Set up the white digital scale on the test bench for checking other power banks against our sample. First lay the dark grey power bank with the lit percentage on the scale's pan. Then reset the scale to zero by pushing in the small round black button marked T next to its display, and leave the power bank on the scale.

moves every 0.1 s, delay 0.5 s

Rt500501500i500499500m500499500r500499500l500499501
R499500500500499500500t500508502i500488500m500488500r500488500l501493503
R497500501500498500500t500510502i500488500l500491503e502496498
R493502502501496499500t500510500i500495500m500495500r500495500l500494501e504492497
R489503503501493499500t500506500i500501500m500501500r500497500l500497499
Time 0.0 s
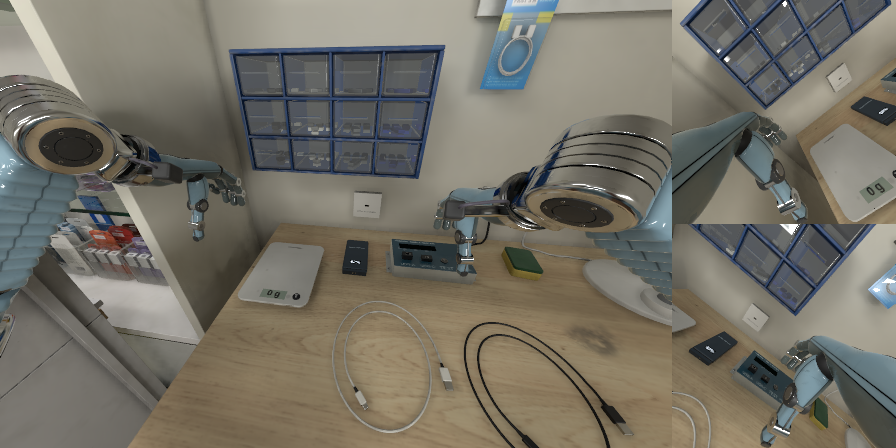C532 R553564333500600500514500599108t516523626i525655627m507655627r489656622l472656603e608555271 L442557347500600500484500401108t516477626i525345627m506345627r489344622l472344603e391564281

R486505504501490499500t500504500i500498500m500499500
R483506506501488499500t500502498m500497500
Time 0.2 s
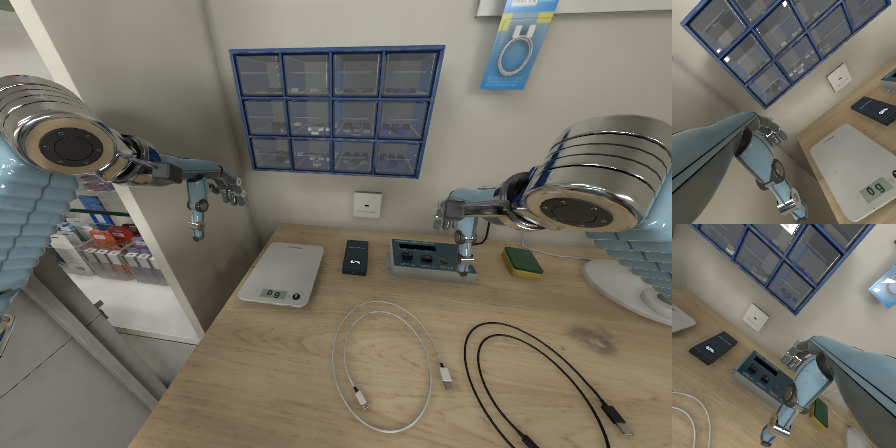C532 R553564333500600500514500599108t516524626i525654627m507654627r489655622l472655604e608555271 L442557347500600500484500401108t516477626i525345627m506345627r489344622l472344603e391564281

R480508507502486498500t500502500i500497500m500498500 L500499499
R478509508502485498500t500507500i500494501m500497500
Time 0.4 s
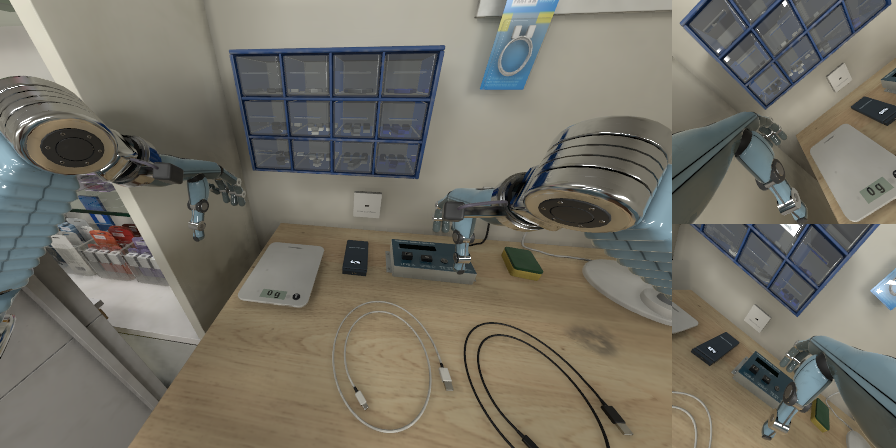C532 R552564333501600500512500599097t516531628i525644627m506644627r489645622l473647607e608555271 L442557347500600500484500401108t516477626i525345627m506345627r489344622l472344603e391564281

R478509509502484498500t500500499i500498500m500499500
R478509510502483498500t500503500i500496501m500498501
